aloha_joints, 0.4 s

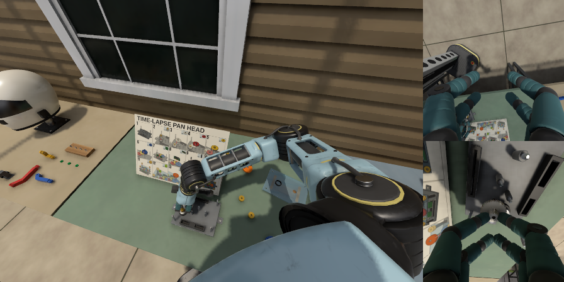R joints 56 41 -91 117 -129 67 111, 367 -52 70, 13 23 -96, -86 51 1, 9, tips 19 -12 130, 19 13 131, -19 7 129, -19 -7 129. L joints 96 120 -68 126 -75 113 44, 236 472 371, 0 0 -100, 82 57 0, 40, tips 19 28 131, 19 -28 131, -19 -28 131, -19 27 131. Torso joints 798. Base. Head -30 48. Camera 120 -38 676, 58 -34 -74, -50 -87 0
[1.669, 2.091, -1.182, 2.203, -1.317, 1.974, 0.765, 0.36, 0.019, 0.028, 0.131, 0.019, -0.028, 0.131, -0.019, -0.028, 0.131, -0.019, 0.027, 0.131, 0.979, 0.712, -1.583, 2.051, -2.249, 1.174, 1.942, 0.08, 0.019, -0.012, 0.130, 0.019, 0.013, 0.131, -0.019, 0.007, 0.129, -0.019, -0.007, 0.129, 0.798, 0.000, 0.000, 0.000, -0.524, 0.838]

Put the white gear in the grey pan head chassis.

[1.669, 2.091, -1.182, 2.203, -1.317, 1.974, 0.765, 0.36, 0.019, 0.028, 0.131, 0.019, -0.028, 0.131, -0.019, -0.028, 0.131, -0.019, 0.029, 0.131, 0.957, 0.701, -1.595, 2.018, -2.273, 1.148, 1.936, 0.00, 0.019, -0.008, 0.129, 0.019, 0.006, 0.128, -0.019, 0.005, 0.128, -0.019, -0.004, 0.128, 0.798, 0.000, 0.000, 0.000, -0.523, 0.838]
